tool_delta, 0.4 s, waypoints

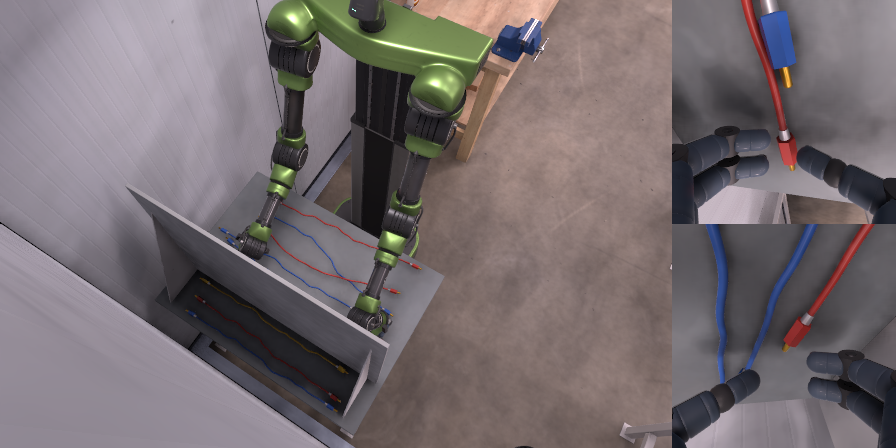R -425 1804 721, -50 87 -3, -19 -14 -97, 36, tips 0 -27 129, 12 26 130, -12 26 130. L 99 1831 390, 7 95 -30, 68 17 71, 20, tips 0 18 128, 12 -19 129, -12 -18 129. Base. Camera 2692, -3 91 42, 100 3 0

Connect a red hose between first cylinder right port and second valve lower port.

R499496506500491497499t500501500i500500500m500500500 L502501507500500500504t500503502i500499501m500498501 B500500500
